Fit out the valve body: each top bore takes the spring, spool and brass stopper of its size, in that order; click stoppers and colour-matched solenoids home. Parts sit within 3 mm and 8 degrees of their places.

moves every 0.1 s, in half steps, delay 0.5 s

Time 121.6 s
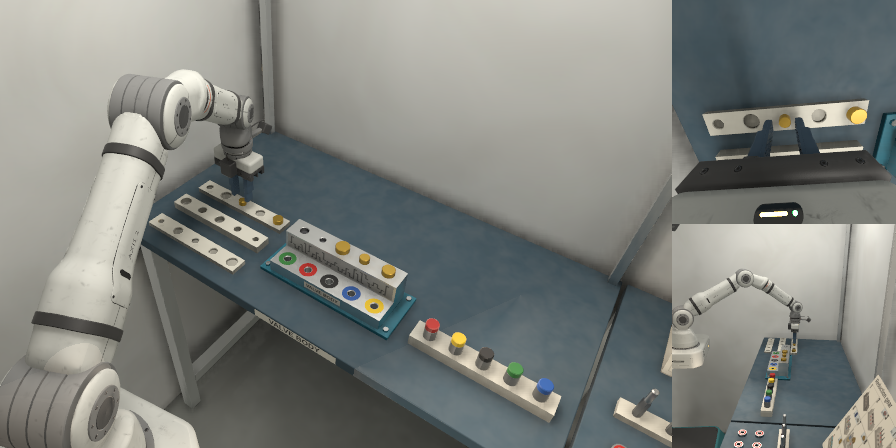C542 R454704497500600500582500443031e439599417

R502516499
R502508499
R500502500
hold
R499500498500500500469
hold
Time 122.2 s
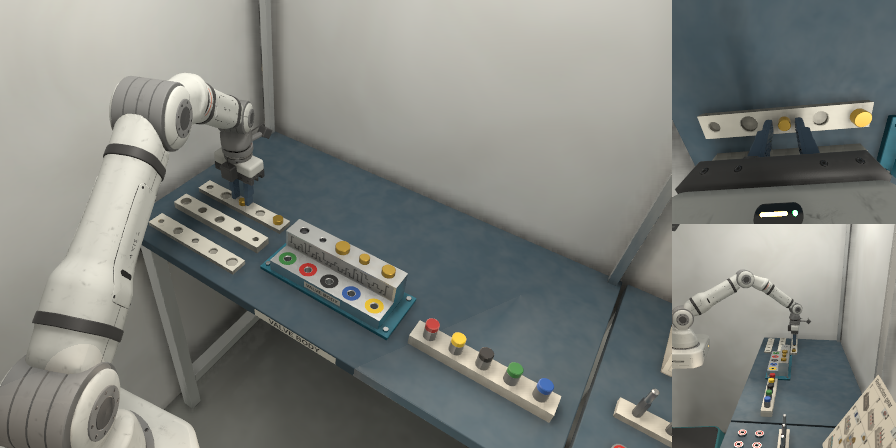C542 R454707497500600500582500443031e440601418

hold
hold
hold
hold
hold
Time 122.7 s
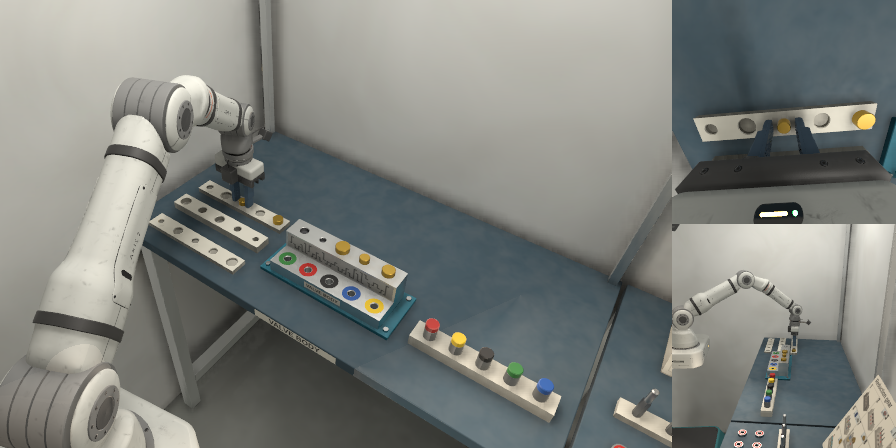C542 R455709497500600500582500443027e440601418

hold
R500480500
R502460499
R510440491
R521430478
R539432461
R556442444
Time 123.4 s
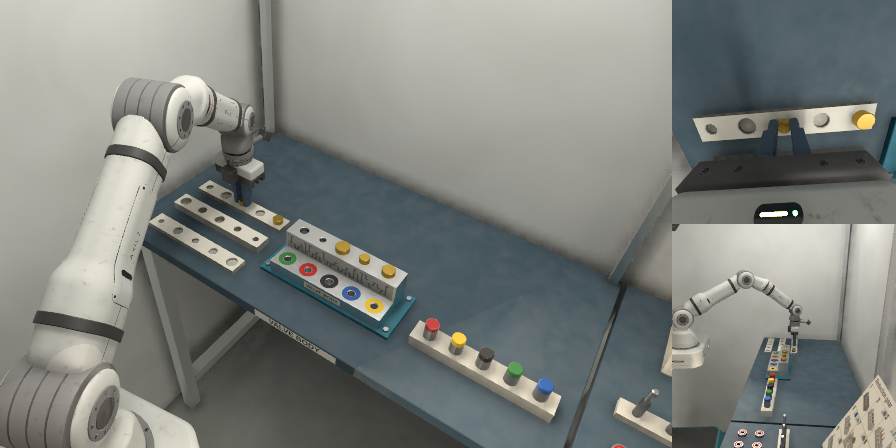C542 R455708497500600500582500443017e440601418

R568456435
R571464432
R572474429
R574480427
R576486426
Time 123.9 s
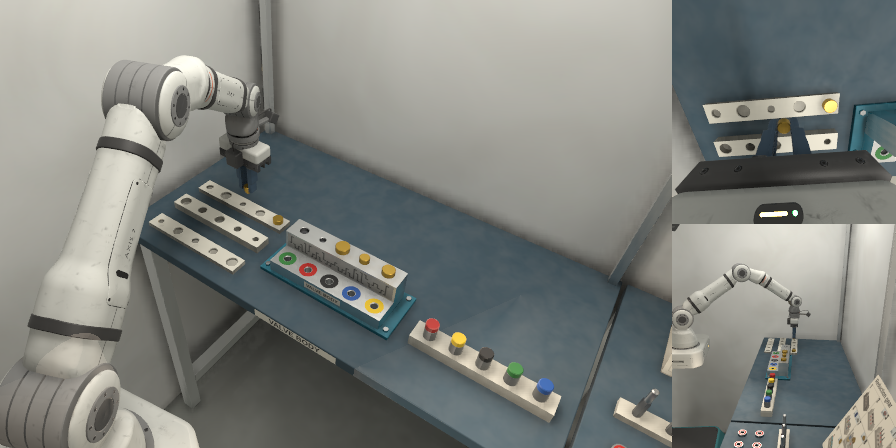C542 R461693491500600501582500443017e441591412

R576492426
R576498428
R574500429
R566504435
R556510446
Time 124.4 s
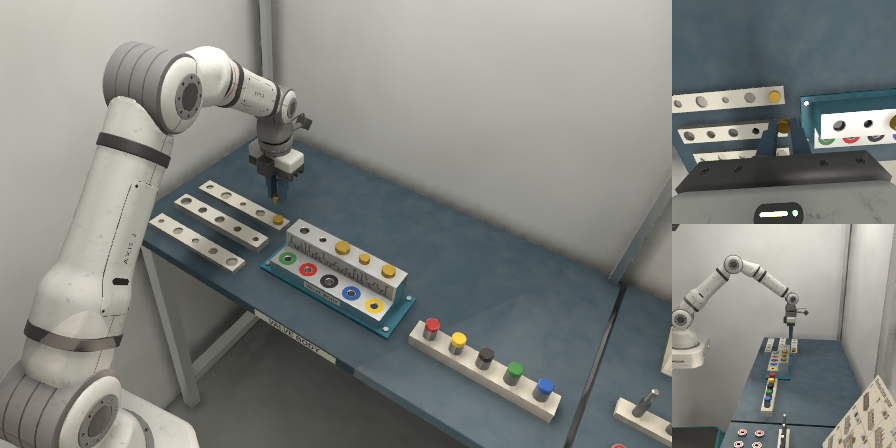C542 R480685472500600501582501443017e449580399

R540516463
R525516477
R510510489
hold
R500500500
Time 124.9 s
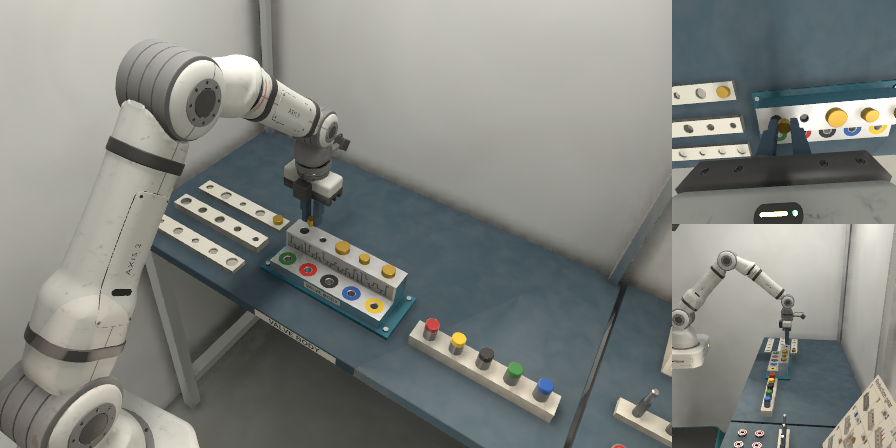C542 R499685454500600501582501443017e457574388

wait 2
R500502500
R500506500
R502510499
R501510498
R499508498
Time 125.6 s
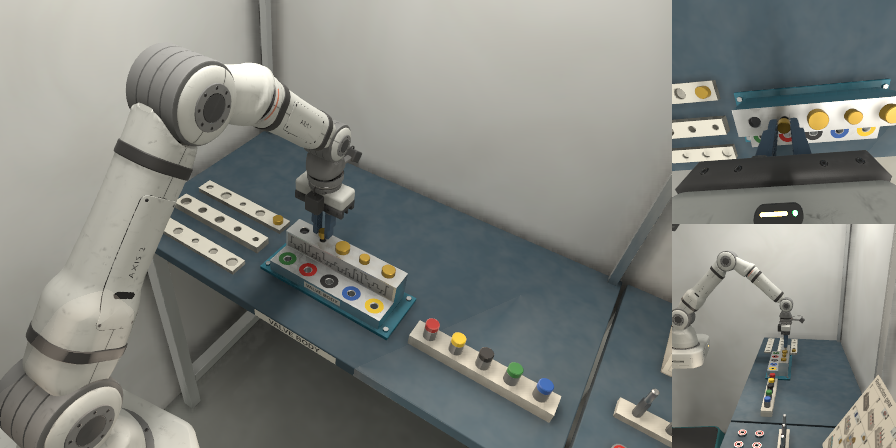C542 R503688450500600500582500443017e461575387

R500508500
R501506502
hold
hold
R500514500
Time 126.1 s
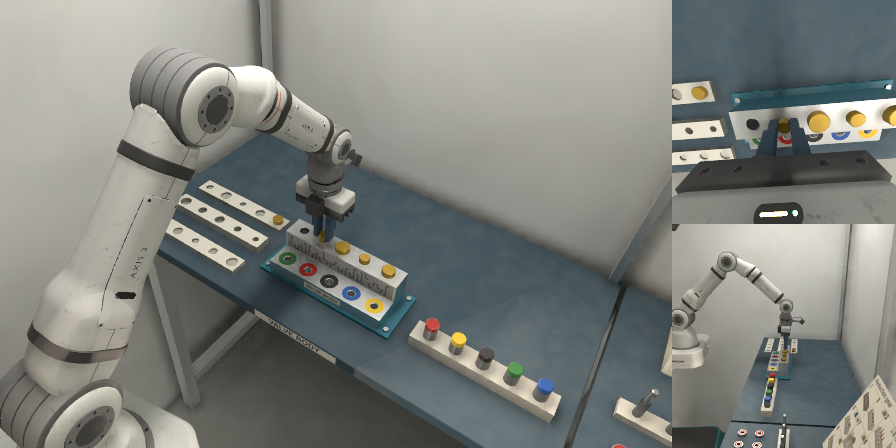C542 R503690449500600500582500443017e461576387

R500524500
R500528500
R500524500
R500510500
R500496500
R500494500
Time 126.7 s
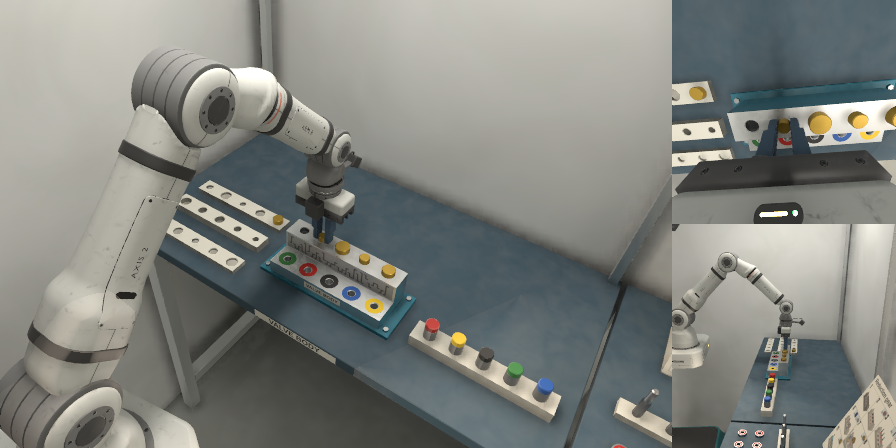C542 R503691450500600500582500443017e461576388

hold
hold
R500496500
R500498500500500500510
hold
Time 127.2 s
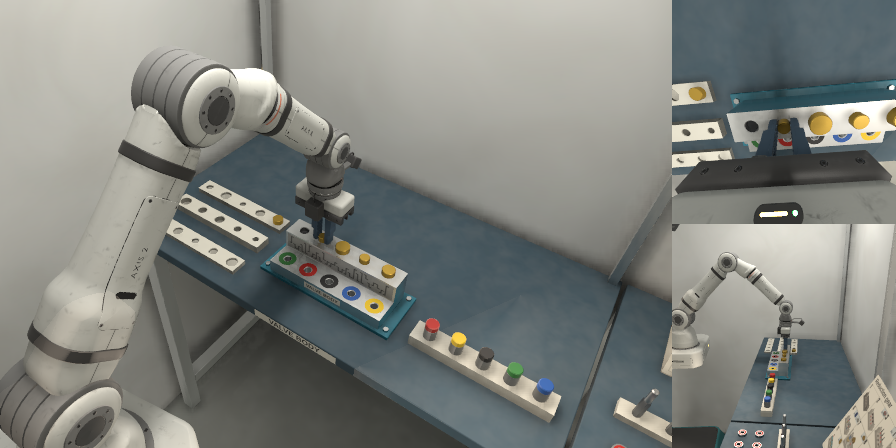C542 R503691450500600501582500443017e461576388

hold
hold
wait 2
R500482500
R497464503
R481458522
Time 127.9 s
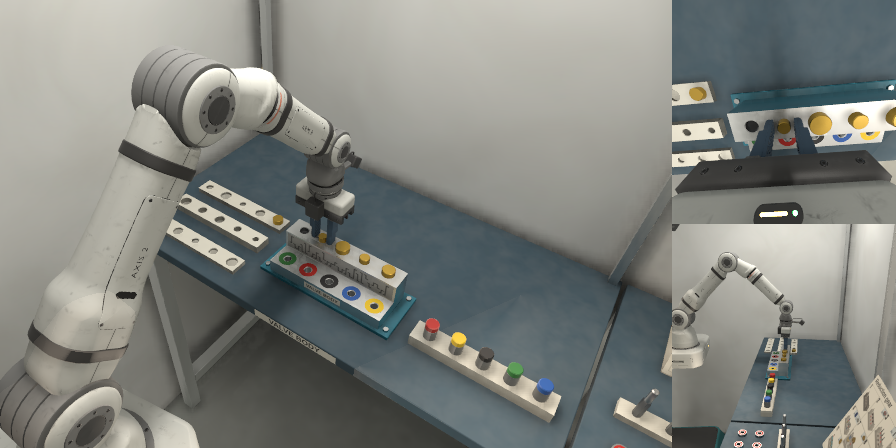C542 R503691450500600500582500443027e461576388

R460466546500500500510
R445484566
R437500574
R435514577
R437526576
R442544569
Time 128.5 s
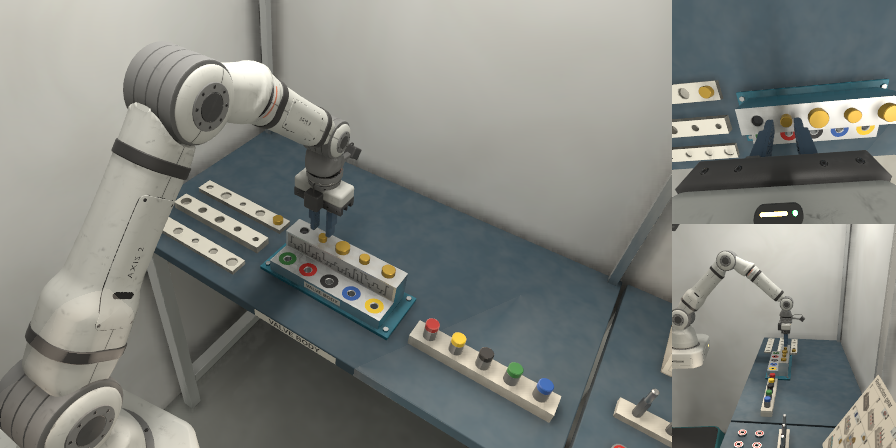C542 R502685451500600501582500443027e459574387

R448556561
R463562547
R477562531
R489552513
R495538503
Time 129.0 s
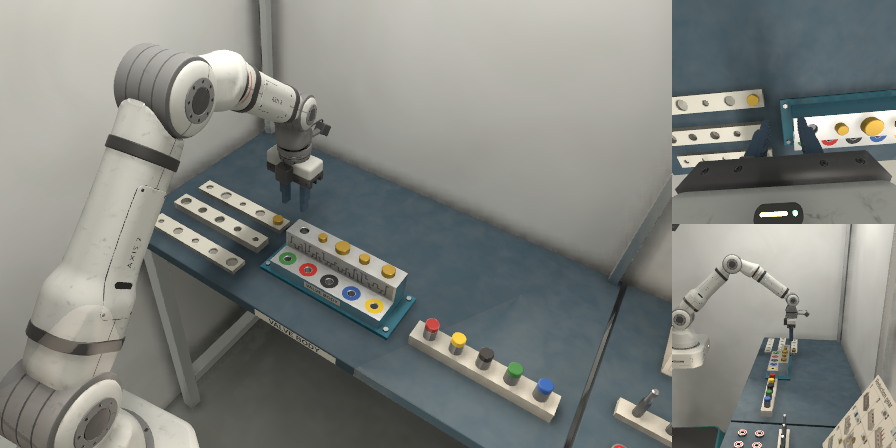C542 R486686471500600500582500443037e453580397

R498518501
hold
R500498500
hold
R500502500
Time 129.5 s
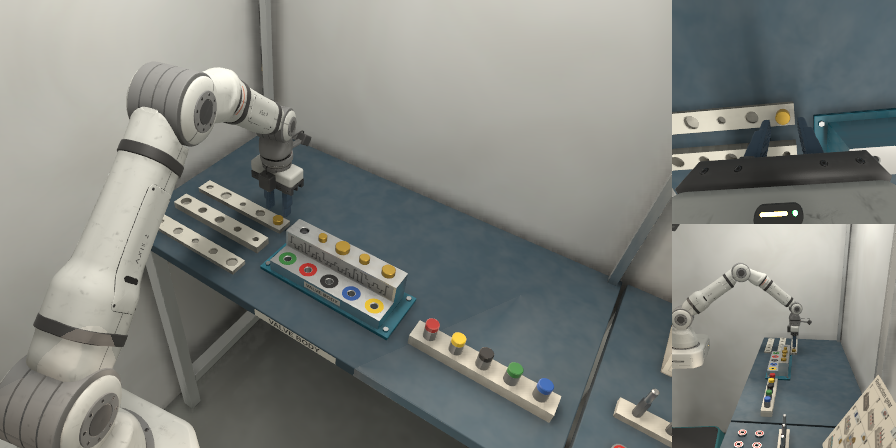C542 R477701481500600500582500443037e451591408

R500512500
R500522500
R499522498
R499518498
hold
hold
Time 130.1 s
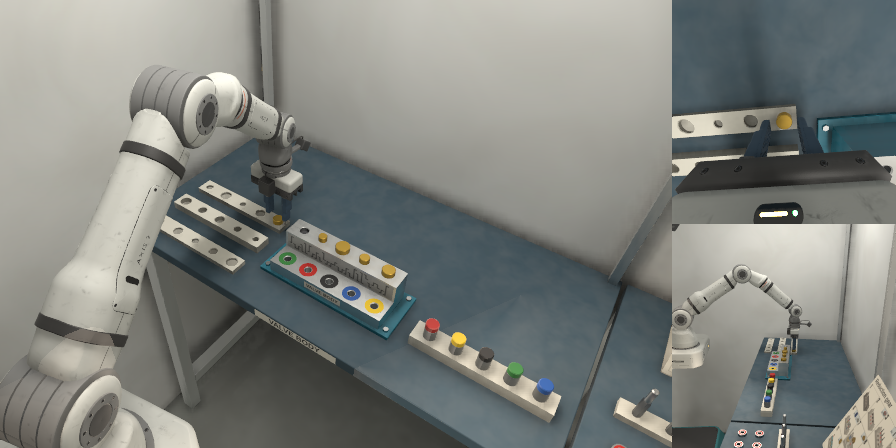C542 R477704481500600500582500443037e451592409

hold
R500500500500500500463
R500500500
hold
hold
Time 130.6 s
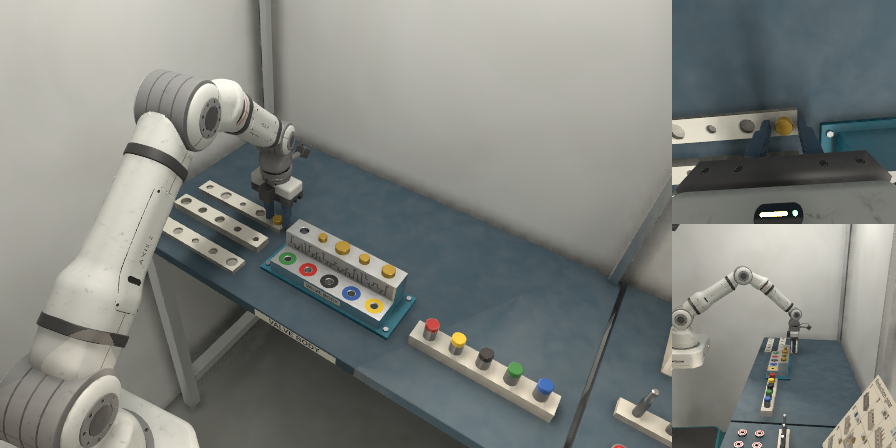C542 R477709481500600500582500443037e452594411

hold
hold
hold
hold
R500480500
R502460499
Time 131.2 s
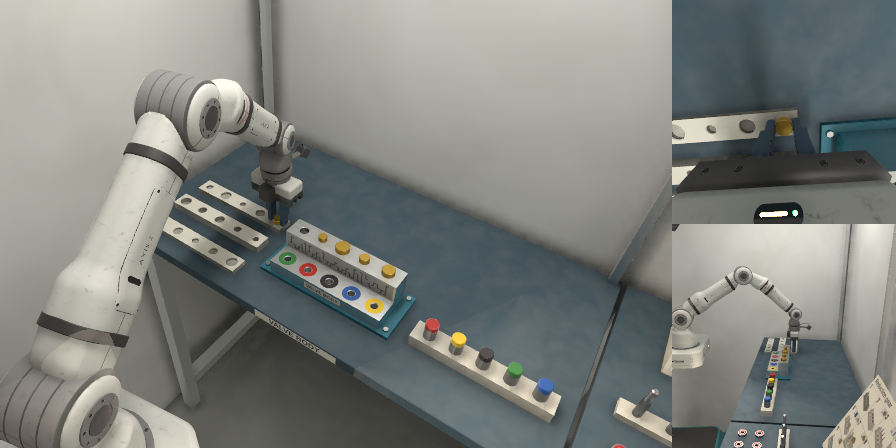C542 R477709481500600500582500443024e452594411

R504438493
R508426483
R520422466
R534428448
R546444430
R550464423
R547486428
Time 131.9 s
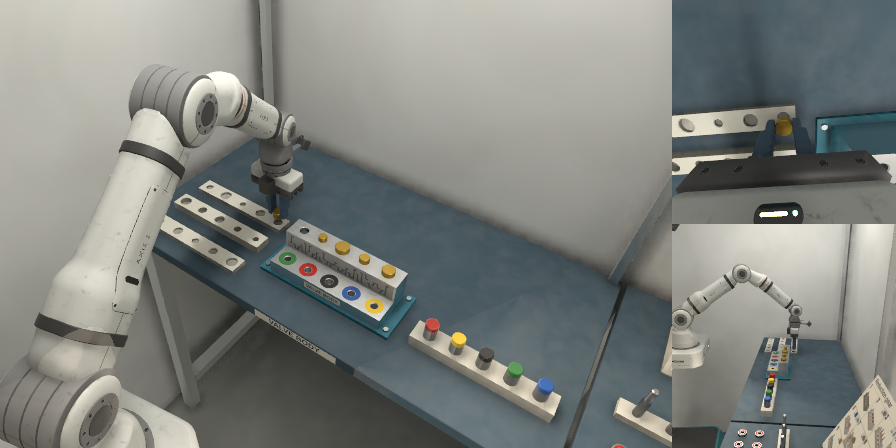C542 R478701481500600500582500443024e451590408

R542502437
R530514457
R516518475
R506514490
hold
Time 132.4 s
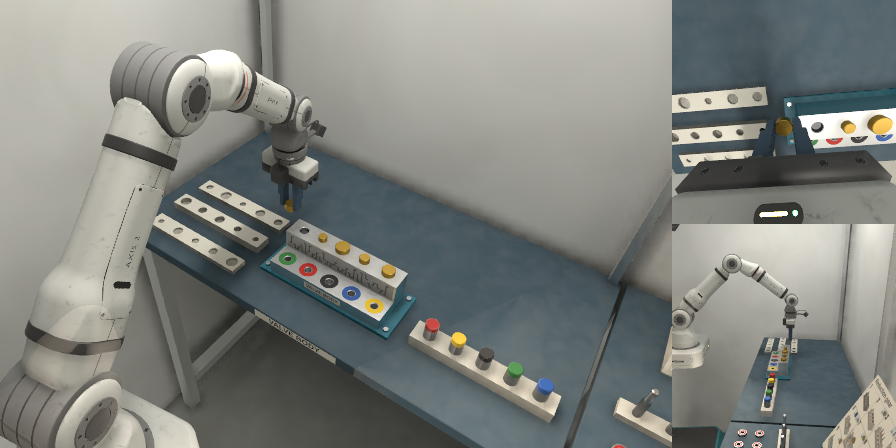C542 R487685467500600501582500443024e453577394

hold
hold
R500500500
R501504498
R501508498
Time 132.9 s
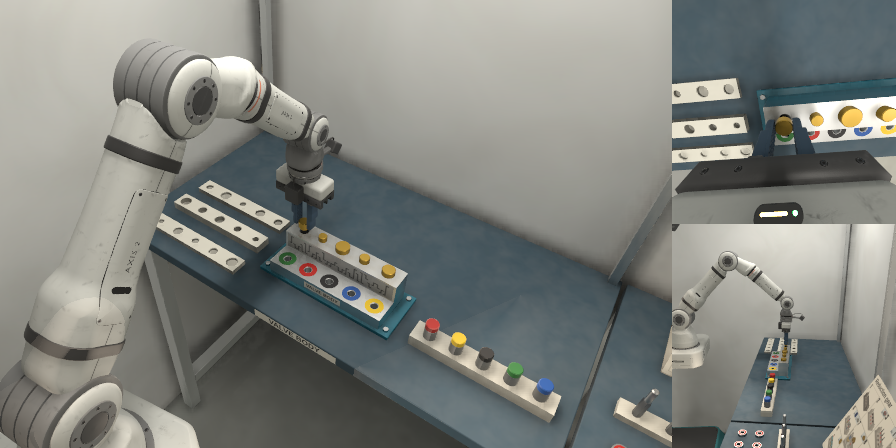C542 R493688457500600500582500443024e456575390

R499508498
R500508500
R500510500
R500508500
hold
hold
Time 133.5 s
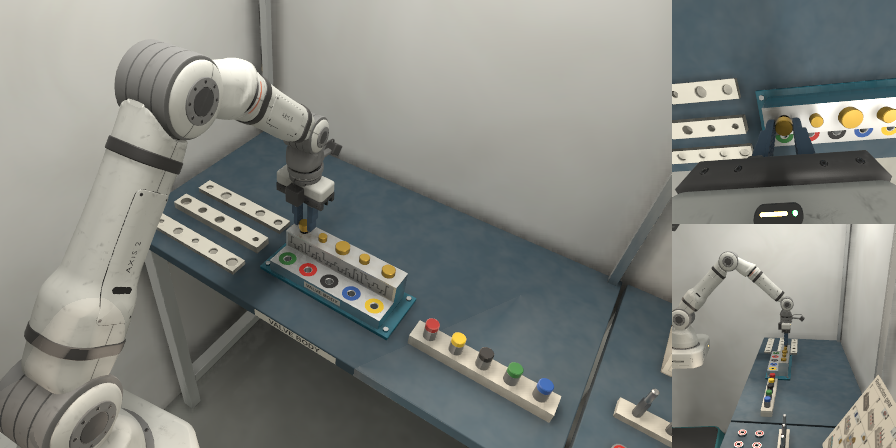C542 R494689456500600500582500443024e456575390

R500512500
R500524500
R500526500
R500524500
R500510500
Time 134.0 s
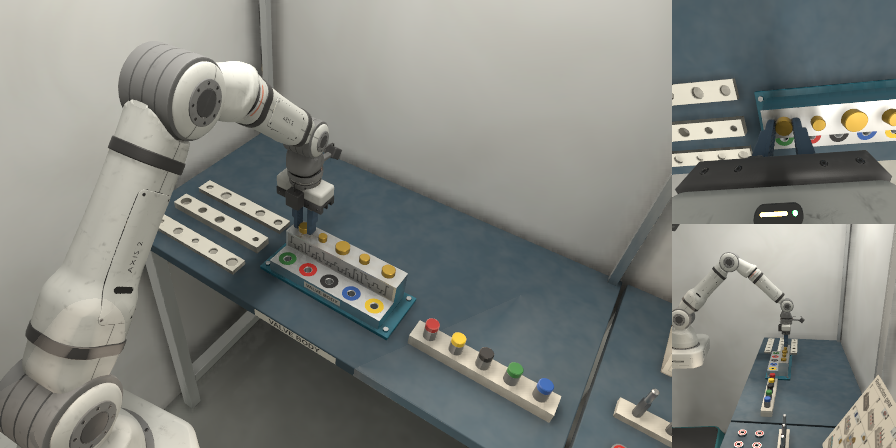C542 R494691456500600500582500443024e457576391

R500496500
R500494500
hold
hold
R500496500
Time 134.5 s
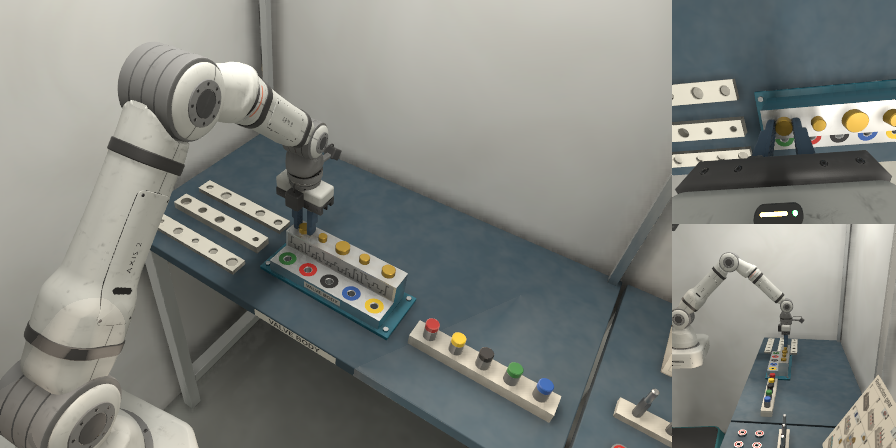C542 R494691456500600501582500443024e457577391

R500498500500500500510
hold
hold
hold
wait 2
R499482498
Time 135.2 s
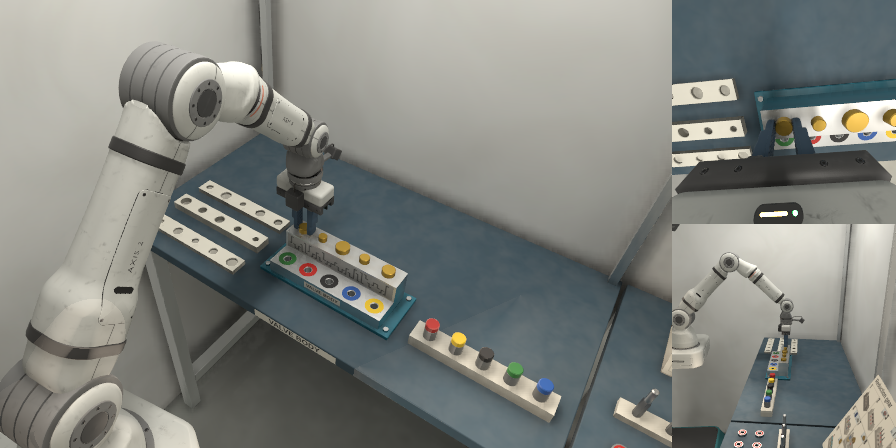C542 R494691456500600500582500443025e457576391

R505464495
R527460478
R553472457500500500504
R573482440
R582488433
R585492430
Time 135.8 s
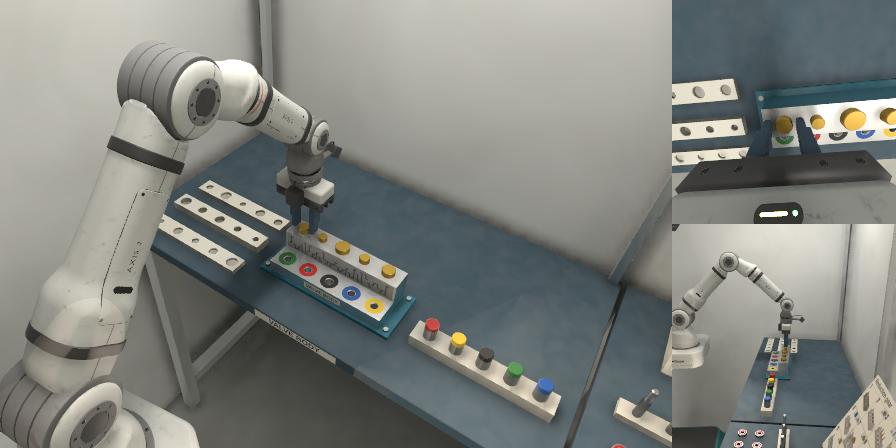C542 R494689456500600500582500443034e456576391

R585496430
R585498430
R585498430
R585500430
R585502430
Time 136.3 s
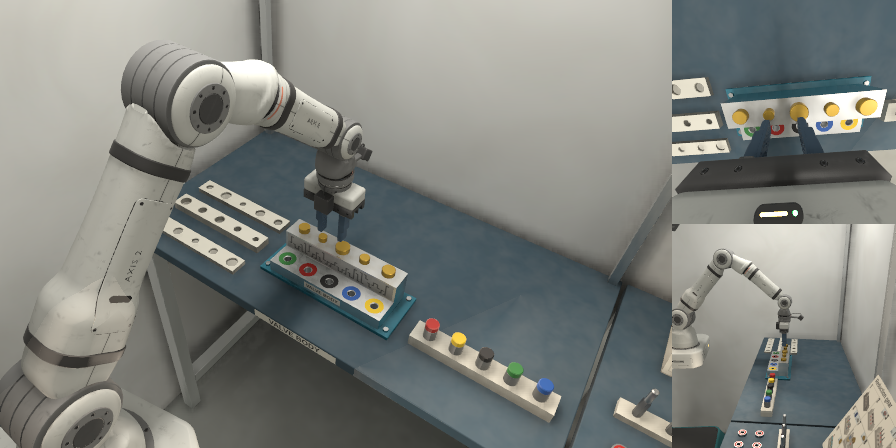C542 R510683443500600501582501443038e461572382

R585502430
R583502431
R583504431
R585506430
R585506430
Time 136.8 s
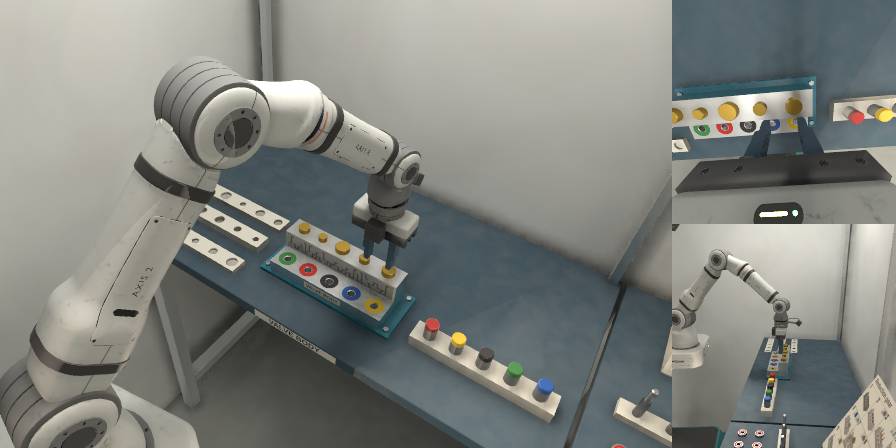C542 R532682424500600501582501443038e471573374

R585508430
R583510431
R583514431
R583516431
R582520433
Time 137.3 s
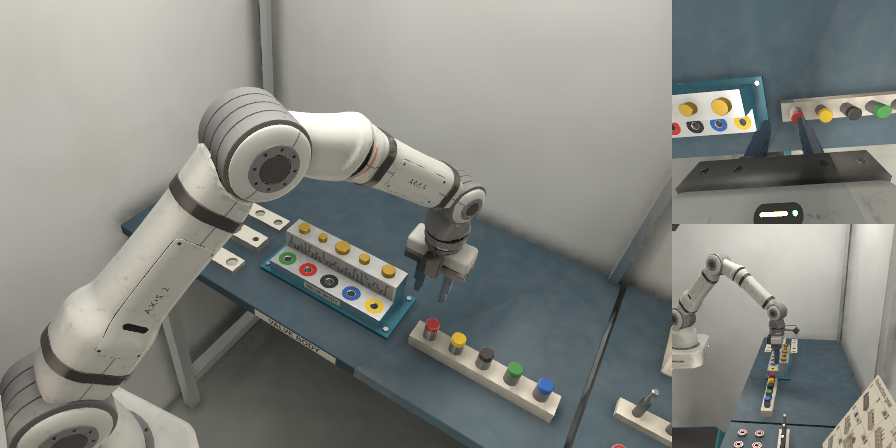C542 R555684406499600501582501443038e483578367

R574524441498500499500
R560528451
R538528470
R520526482
R509516494
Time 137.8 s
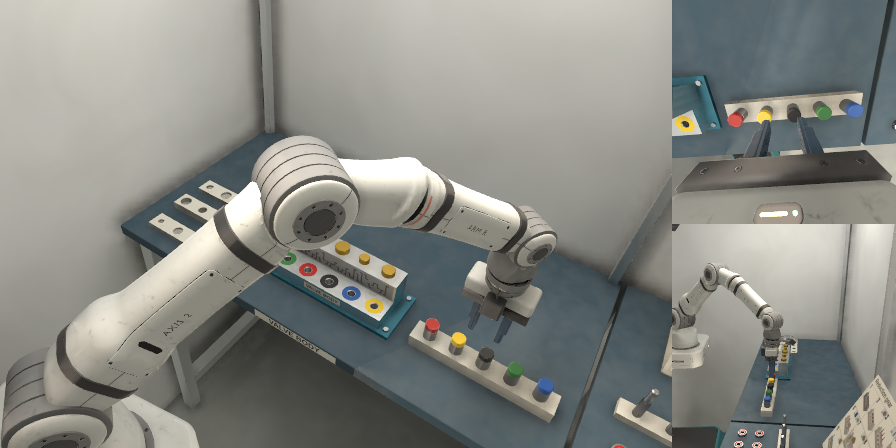C542 R577687387499600501582501443038e497587360

hold
hold
hold
R500514500
R500528500
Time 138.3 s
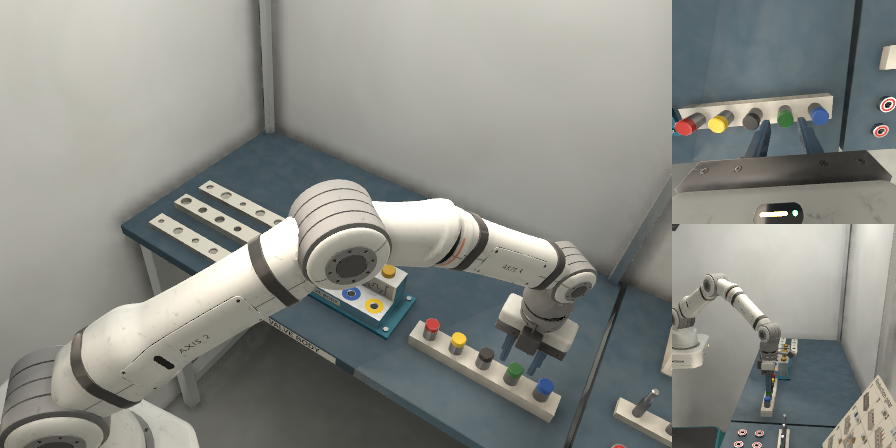C542 R589694378500600500582500443038e506598355

R500532500
R501522502
R500510500
hold
R500500500
R500500500500500500462
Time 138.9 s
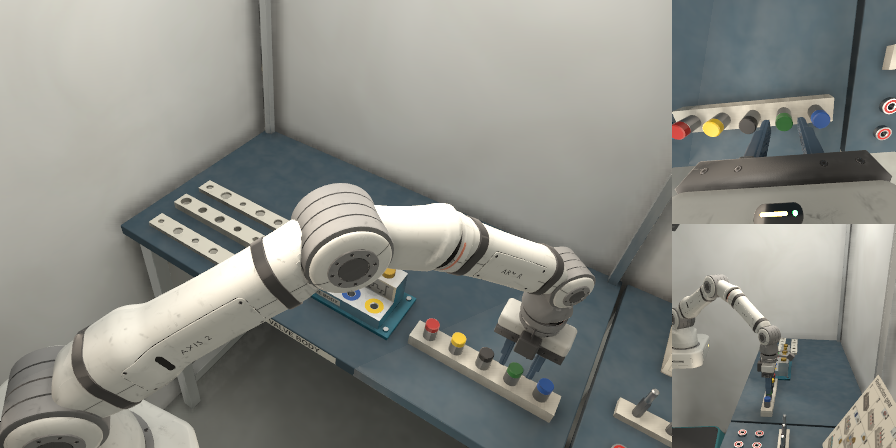C542 R589697378500600500582500443038e507600356

hold
hold
hold
hold
hold
hold
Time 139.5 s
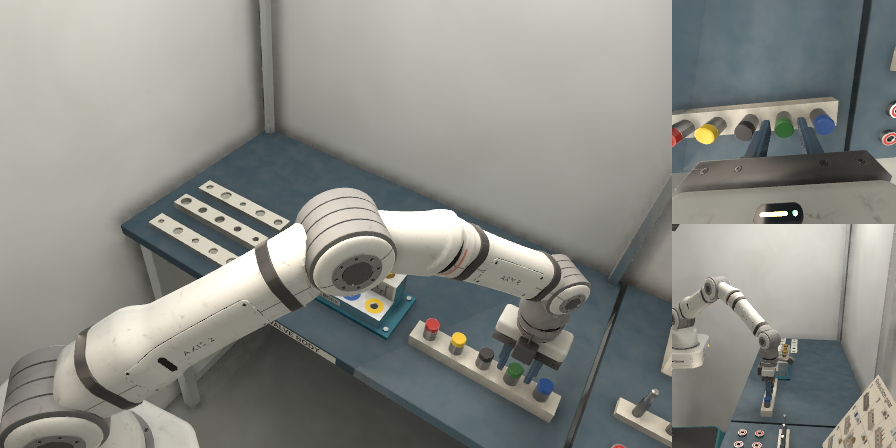C542 R589700378500600500582500443038e508601356

hold
R498468501
R496436501
R482414511
R466414521
R446428537
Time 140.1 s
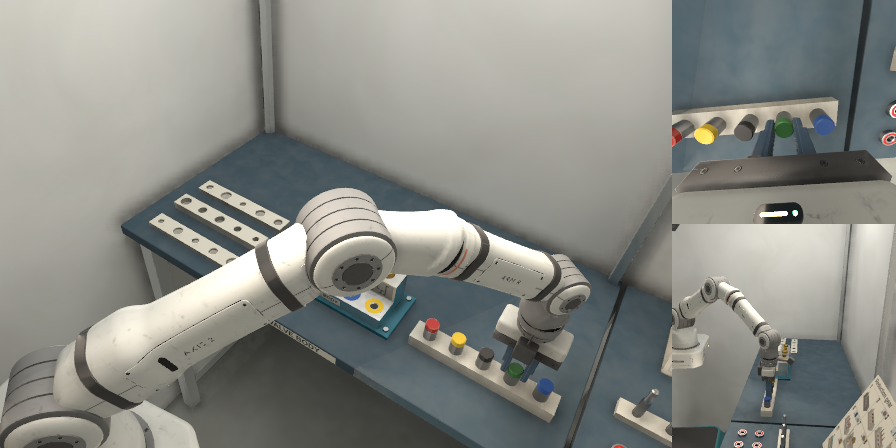C542 R589700378500600500582500443025e508601356

R427448546
R417466553
R415478555
R413486556
R413490556
